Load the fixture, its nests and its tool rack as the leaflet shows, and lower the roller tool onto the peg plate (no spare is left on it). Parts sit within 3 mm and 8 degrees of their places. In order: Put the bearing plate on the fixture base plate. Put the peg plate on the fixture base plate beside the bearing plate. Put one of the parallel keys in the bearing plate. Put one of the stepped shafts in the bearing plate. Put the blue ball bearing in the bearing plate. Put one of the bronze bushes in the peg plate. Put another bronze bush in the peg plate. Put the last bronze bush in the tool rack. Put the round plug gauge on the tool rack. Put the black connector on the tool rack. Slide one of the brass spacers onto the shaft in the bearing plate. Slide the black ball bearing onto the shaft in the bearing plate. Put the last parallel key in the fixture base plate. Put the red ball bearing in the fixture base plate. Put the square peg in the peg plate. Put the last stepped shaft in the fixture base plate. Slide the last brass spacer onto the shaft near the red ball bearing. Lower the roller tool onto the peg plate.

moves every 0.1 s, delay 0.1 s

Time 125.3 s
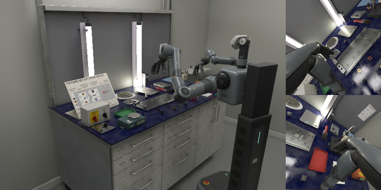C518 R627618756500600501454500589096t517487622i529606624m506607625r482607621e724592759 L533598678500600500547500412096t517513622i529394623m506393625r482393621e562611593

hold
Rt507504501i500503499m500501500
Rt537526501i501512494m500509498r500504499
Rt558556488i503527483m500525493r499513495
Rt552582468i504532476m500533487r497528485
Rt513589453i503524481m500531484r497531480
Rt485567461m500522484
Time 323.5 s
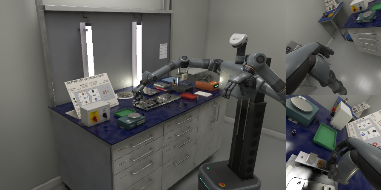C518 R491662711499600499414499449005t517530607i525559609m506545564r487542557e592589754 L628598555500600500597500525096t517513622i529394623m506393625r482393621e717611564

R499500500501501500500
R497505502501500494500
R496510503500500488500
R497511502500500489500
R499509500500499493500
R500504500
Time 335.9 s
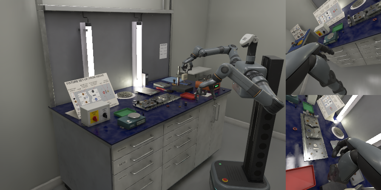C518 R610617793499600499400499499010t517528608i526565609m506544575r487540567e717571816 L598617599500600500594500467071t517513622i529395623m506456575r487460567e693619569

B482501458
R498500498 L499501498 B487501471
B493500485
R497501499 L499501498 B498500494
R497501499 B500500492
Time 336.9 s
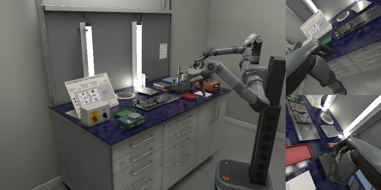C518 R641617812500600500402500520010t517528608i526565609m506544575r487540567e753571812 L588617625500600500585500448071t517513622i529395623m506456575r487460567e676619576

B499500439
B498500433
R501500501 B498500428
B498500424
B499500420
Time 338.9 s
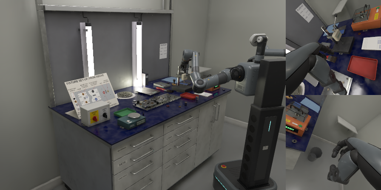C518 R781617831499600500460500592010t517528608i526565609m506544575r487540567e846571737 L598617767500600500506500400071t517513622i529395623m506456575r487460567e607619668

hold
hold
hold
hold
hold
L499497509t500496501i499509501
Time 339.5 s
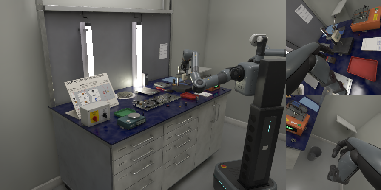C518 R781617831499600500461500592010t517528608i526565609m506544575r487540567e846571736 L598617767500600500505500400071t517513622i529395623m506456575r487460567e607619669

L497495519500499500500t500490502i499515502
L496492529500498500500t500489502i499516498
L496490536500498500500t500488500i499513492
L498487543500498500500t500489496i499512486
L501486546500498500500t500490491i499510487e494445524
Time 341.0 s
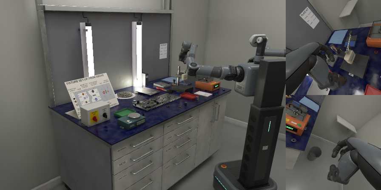C518 R781617830500600500460500592010t517528608i526565609m506544575r487540567e846572736 L601601811501600500517500401017t517478608i526433609m506456575r487460566e601595708

L538496539501494501500t500498500i500499500m500501500r500500501
L540501534501494501500t500499500i500499500m500500501
R499499500 L542506528501493500500m500500501
L544512524501493500500
R499500500 L545518520500493500500
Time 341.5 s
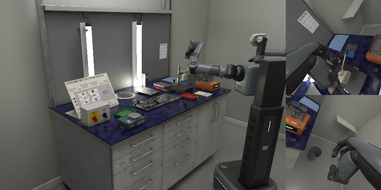C518 R782617830499600500461500592010t517528608i526565609m506544575r487540567e846571736 L621600832500600499527499404014t517475607i526432609m506456575r487460567e609597732

L544524516500493500500
L542529513501492500500
L534536509501492500500
L523545505500494500500e505517504
L513551502500496499500
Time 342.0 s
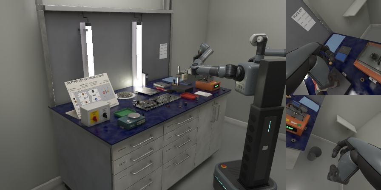C518 R781617831499600500461500592010t517528608i526565609m506544575r487540567e846571736 L643614840500600500541500409015t517475607i526432609m506456575r487460567e617604743

L506552501500497499500
L503553500500498500500
L503553500500498500500
L502553500
L501553500500498500500e501519492
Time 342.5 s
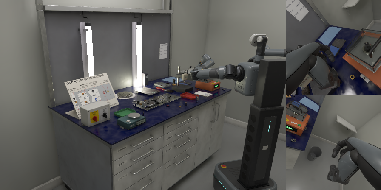C518 R781617831499600500461500592010t517528608i526565609m506544575r487540567e846571736 L647642841500600500546500411015t517475607i526432609m506456575r487460567e618615740

L500551500
L500546500
L501538500501500499500
L500529499
L500519499
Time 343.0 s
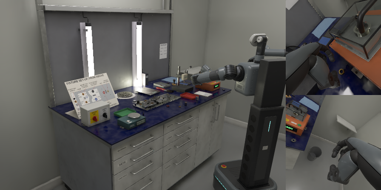C518 R781617831499600500461500592010t517528608i526565609m506544575r487540567e846571736 L647668841500600500547500412015t517475607i526432609m506456575r487460567e619625737

L500509500
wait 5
L500499500
hold
hold
hold
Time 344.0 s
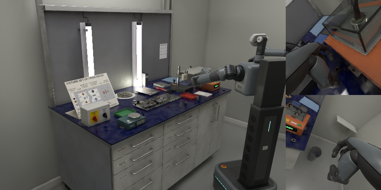C518 R781617831499600500461500592010t517528608i526565609m506544575r487540567e846571736 L647673841500600500547500412015t517475607i526432609m506456575r487460567e620627737

L498502500
L496504500
L496508499
L498511499
L500512500
L500509500
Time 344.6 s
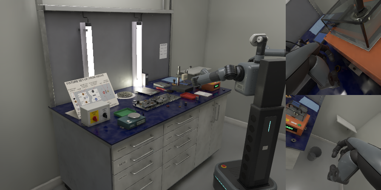C518 R781617831499600500461500592010t517528608i526565609m506544575r487540567e846571736 L646676841500600500547500412015t517475607i526432609m506456575r487460567e620628736

L500506500
L500504500
hold
hold
hold
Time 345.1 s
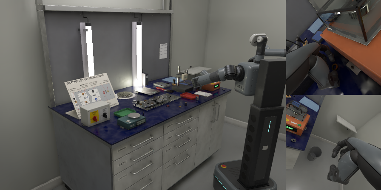C518 R781617831499600500461500592010t517528608i526565609m506544575r487540567e846571736 L646679841500600500547500412015t517475607i526432609m506456575r487460567e621630736

Lt500495500i500505500
hold
hold
Li500505500
Lt500499500i500505500
Lt500499500i500505500
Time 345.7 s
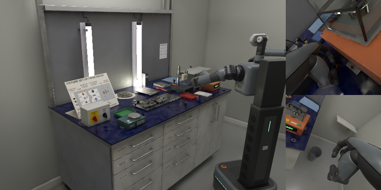C518 R781617831499600500461500592010t517528608i526565609m506544575r487540567e846571736 L646679841500600500547500412006t517470608i525438609m506456575r487460567e621630736

Lt500498500i500505500
Lt500499499i500502499m500500499r500500499
Lt501497498i500503498m500500497r500500497
Lt501496498i500503497
L500499500t501493497i500506497m500500497r500500497
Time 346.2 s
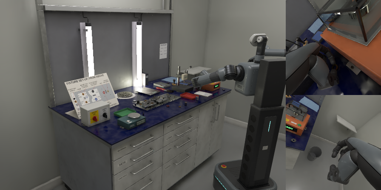C518 R781617831499600500461500592010t517528608i526565609m506544575r487540567e846571736 L646679841500600500547500412005t517471607i525441609m506456574r487460565e621630736

L500497500t501493498m500500497r500500497
L500493500t501492497i500508497m500500497r500500497e498495501
L500491500m500500497r500500497e497493501
L500489500t501491497i499509496m500500497r500500497
L500487500
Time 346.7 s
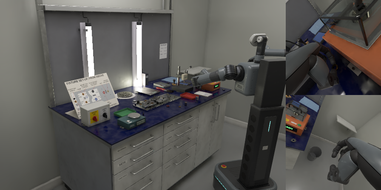C518 R781617831499600500461500592010t517528608i526565609m506544575r487540567e846571736 L646676841500600500547500412005t517470608i525441610m506456569r487460561e620628736

L500488500t502490496i499510494m500500497r500499498
hold
Lt502489495m500500497r500499498
hold
hold
Lm500499499r500499499
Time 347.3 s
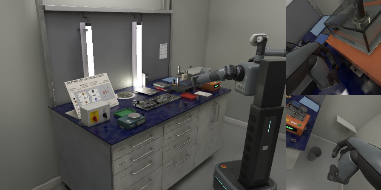C518 R781617831499600500461500592010t517528608i526565609m506544575r487540567e846571736 L646673841500600500547500412005t517471608i525442610m506456565r487458557e619627736

L500498499
L500490500
L499481500
L499471499
L498466495
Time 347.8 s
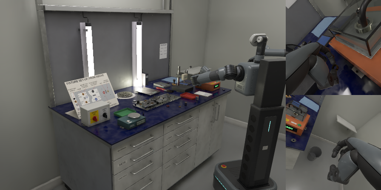C518 R781617831499600500461500592010t517528608i526565609m506544575r487540567e846571736 L646667841500600500548500412006t517471608i525442610m506455564r486457557e619625737

L492469482500498500500
L484478467499495500500
L478489457499493500500e477490465
L475498453500493500500e476488458
L474502452499493500500
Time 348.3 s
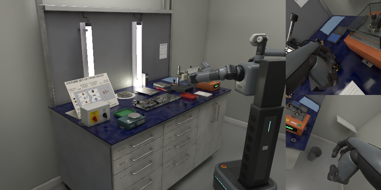C518 R781617831499600500461500592010t517528608i526565609m506544575r487540567e846571736 L639655827500600501554501416006t517471608i525442610m506455564r486457557e611620727

L473502453499492500500
L471502455499492499500
L468503456499492499500
L466503457499492500500
Re500500500 L465503458499492500500e496453455
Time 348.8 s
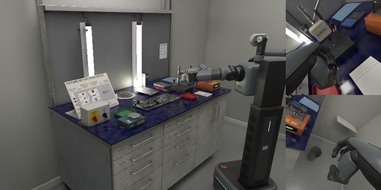C518 R781617831499600500460500592010t517528608i526565609m506544575r487540567e846571736 L623656802500600501565500424006t517471608i525442610m506455564r486457557e602610702

L464502460499492500500e503439460
R501500500 L463502462499491499500
L462503464499491499500
L461503466499492500500e529425492
R501500500 L458501468499492500500
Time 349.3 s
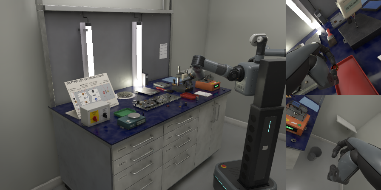C518 R781617830499600500460500592010t517528608i526565609m506544575r487540567e846571736 L604657782501600500576500435006t517471608i525442610m506455564r486457557e606576683

L455501470500492500500
R499500500 L453502471500492500500
L453502473500491500500
L452502476500491500500
L452502478500492500500
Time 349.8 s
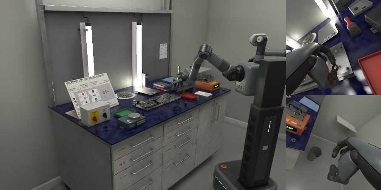C518 R781617830499600500461500592010t517528608i526565609m506544575r487540567e846571736 L579658766501600501585500447006t517471608i525442610m506455564r486457557e616557681

L451502480500492500500
L450502482500492501500
L449502484499493501500
L448502485499493500500
L448502488500492500500
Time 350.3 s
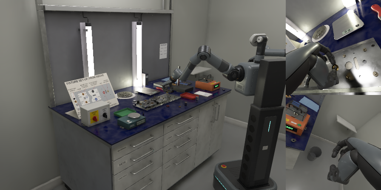C518 R781618830499600500461500592010t517528608i526565609m506544575r487540567e846571736 L552658756501600501591500459006t517471608i525442610m506455564r486457557e615559682

L450502490500493501500
L456503493500494501500
L464503496500495501500
L473503497500496501500
L481503498
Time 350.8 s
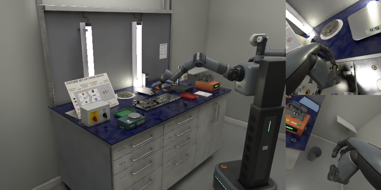C518 R781617831499600500461500592010t517528608i526565609m506544575r487540567e846571736 L529660752501600501595499470006t517471608i525442610m506455564r486457557e607572682

L490501499500499501500
hold
hold
hold
Lt503489495
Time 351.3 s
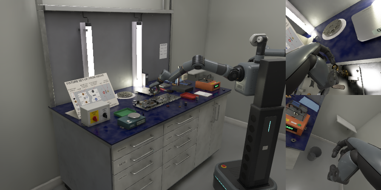C518 R781618831499600500461500592010t517528608i526565609m506544575r487540567e846571736 L525660751500600501596500471006t517471608i525442610m506455564r486457557e606577682

hold
L500500501
L500500501
L500500501
hold
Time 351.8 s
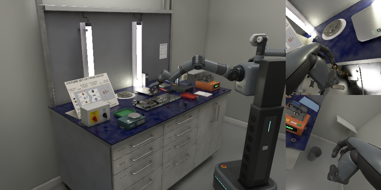C518 R781618831499600500461500592010t517528608i526565609m506544575r487540567e846571736 L525660751500600501596500471006t517471608i525442610m506455564r486457557e605577682

hold
L499503498497500505500
L499507496494500509500
L501508498495500507500
L501506500497500505500
L501506500497500507500
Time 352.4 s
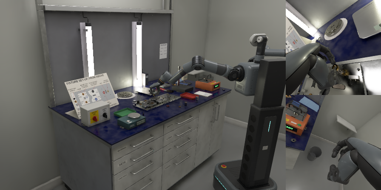C518 R781618831499600500461500592010t517528608i526565609m506544575r487540567e846571736 L525662750492600495596507471006t517471608i525442610m506455564r486457557e605578682

L502507500497500510500
L503507501498500508500
L502506500499500504500
L500504500499500501500
L499504499
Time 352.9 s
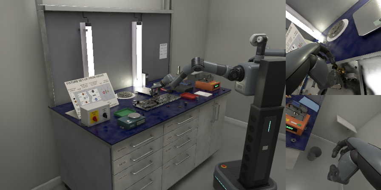C518 R781617831499600500461500592010t517528608i526565609m506544575r487540567e846571736 L525665751479597491594517471006t517471608i525441610m506455564r486457557e604580682

L497504499501500498500
L497502499502500496500
L497502500502500493500
L497501501503500492500
L498501499503500492500
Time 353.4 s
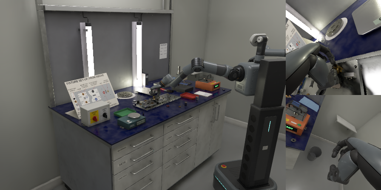C518 R782618830499600500461500592010t517528608i526565609m506544575r487540567e846571736 L525667750485599492595512471006t517471608i525442609m506455564r486457557e604582682

L499500498503500492500
L499500499502500494500
L499500501501500497500
hold
hold
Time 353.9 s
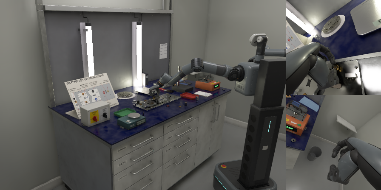C518 R781618831499600500461500592010t517528608i526565609m506544575r487540567e846571736 L525667750497600497596502471006t517471608i525442609m506455564r486457557e604582682

hold
L500502500500500501500
L500503500499500502500
L500504500
L500503500
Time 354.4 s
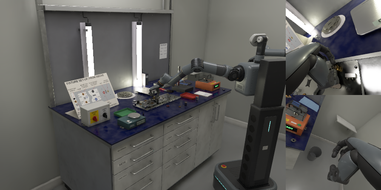C518 R782618831499600500461500592010t517528608i526565609m506544575r487540567e846571736 L525668750495600496596503471006t517471608i525442609m506455564r486457557e604582682

L500502500
hold
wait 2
Lt501494498i499505497
Lt501500500i500501500
Lt500501500i500499500
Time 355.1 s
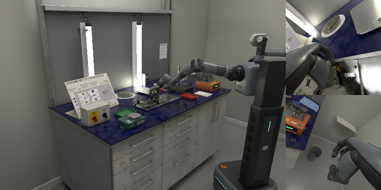C518 R782618830499600500461500592010t517528608i526565609m506544575r487540567e846571736 L525668750495600496596504471006t517471608i525442609m506455564r486457557e604583682

Lt500502500i500498500
Lt500503500i500497500
Lt500504500i500496500
Lt500508501i501490500m500501504r500501504
Lt500509501i501488500m500501507r500502506
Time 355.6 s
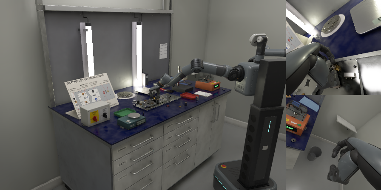C518 R781618831499600500461500592010t517528608i526565609m506544575r487540567e846571736 L525669750495600496596503471010t517474608i525439609m506455564r486457557e604583682

Lt500505500m500502508r500502507
Lt500501499m500500506r500501505
Lm500500504r500500504
Lm500499503
Lr500500502
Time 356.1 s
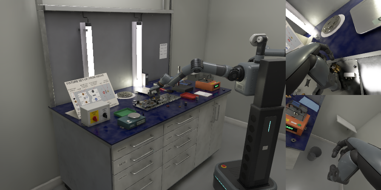C518 R781618831499600500461500592010t517528608i526565609m506544575r487540567e846571736 L525669750495600496596503471022t517481608i526427609m506457573r487460565e604583682

hold
L500495500
L500486500500501500500
L501481500500505500500
L501483500500509500500
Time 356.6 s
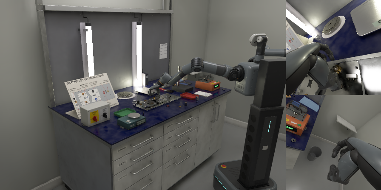C518 R781617831499600500461500592010t517528608i526565609m506544575r487540567e846571736 L525665750495600496595504470023t517481608i526427609m506456575r487460567e604581682

L503490501500513500500
L506495502501517499500
L509497503501518499500
L511497505501518499500
L515498507501518499500
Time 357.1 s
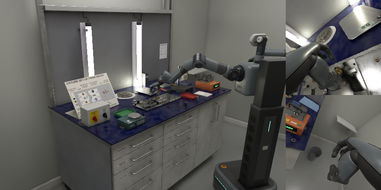C518 R781617831499600500461500592010t517528608i526565609m506544575r487540567e846571736 L528661752495600498583503445023t517481608i526427609m506456575r487460567e607573682

L518497508500519500500
L521498509500519500500
L524497511500518499500
L527497513500518499500
L530497514500519499500
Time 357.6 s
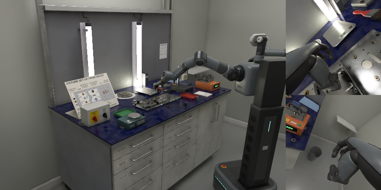C518 R781618831499600500461500592010t517528608i526565609m506544575r487540567e846571736 L539660757495600500560503420023t517481608i526427609m506456575r487460567e609569681

L533498515500519499500
L535497517500519499500
L538497518500519499500
L541497519500519499500
L544498520500519499500
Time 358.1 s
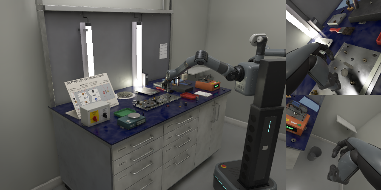C518 R781618831499600500461500592010t517528608i526565609m506544575r487540567e846571736 L557658766496600501529502404023t517481608i526427609m506456575r487460567e610567680

L547497522500518499500
L549497522500518499500
L549497522500517499500
L549497523500517499500
L548497523500516499500
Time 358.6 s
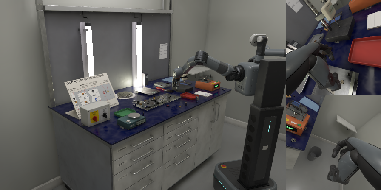C518 R781618831499600500461500592010t517528608i526565609m506544575r487540567e846571736 L583657777497600501496501400023t517481608i526427609m506456575r487460567e610568680

L548498522500515499500
L549498522500514500500
L549497523500514500500
L549497523500514499500
L549498523501513499500
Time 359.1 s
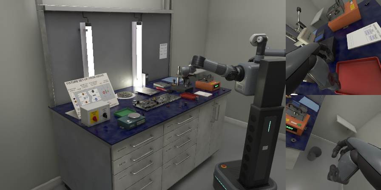C518 R781617830499600500461500592010t517528608i526565609m506544575r487540567e846571736 L609656790498600501469500405023t517481608i526427609m506456575r487460567e605576683

L549498522501513499500
L549497523500513500500
L549497523500512500500
L549498523500511500500
L549498522500511500500
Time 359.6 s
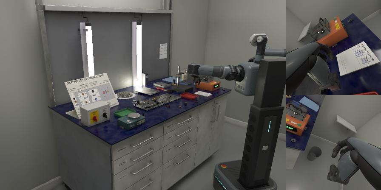C518 R781617831499600500461500592010t517528608i526565609m506544575r487540567e846571736 L636656802499600501448500415023t517481608i526427609m506456575r487460567e601593695

L548498522501512499500
L548498522501511499500
L548498522500511500500
L549498523500511500500
L550499523501510500500
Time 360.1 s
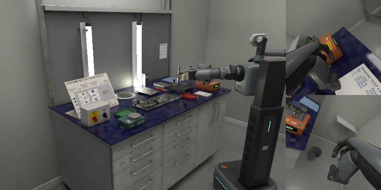C518 R781617830500600500461500592010t517528608i526565609m506544575r487540567e846571736 L662655815500600500431500428023t517481608i526427609m506456575r487460567e604609716

L549499522501510500500
L549499522500510500500
L549499522500510500500
L549500522501509500500
L549501523501509499500
